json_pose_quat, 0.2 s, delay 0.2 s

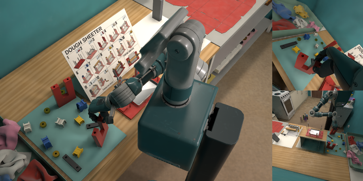R 365 -70 159, 0 0 -100, 99 14 0, 14, tips 16 31 124, 23 60 125, 8 60 125, -10 41 57, -22 42 52. Base. Camera -39 460 1220, 25 -55 -80, -91 -41 0
{"arm": {"position": [0.365, -0.070, 0.159], "rotation": [0.001, 0.656, 0.755, 0.000], "gripper": 0.014, "thumb": [0.016, 0.031, 0.124], "index": [0.023, 0.060, 0.125], "middle": [0.008, 0.060, 0.125], "ring": [-0.010, 0.041, 0.057], "little": [-0.022, 0.042, 0.052]}, "base": [0.000, 0.000, 0.000]}

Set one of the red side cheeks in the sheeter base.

{"arm": {"position": [0.365, -0.070, 0.173], "rotation": [0.000, 0.656, 0.755, 0.001], "gripper": 0.000, "thumb": [0.019, 0.063, 0.110], "index": [0.021, 0.044, 0.119], "middle": [0.006, 0.043, 0.117], "ring": [-0.011, 0.042, 0.056], "little": [-0.022, 0.042, 0.051]}}
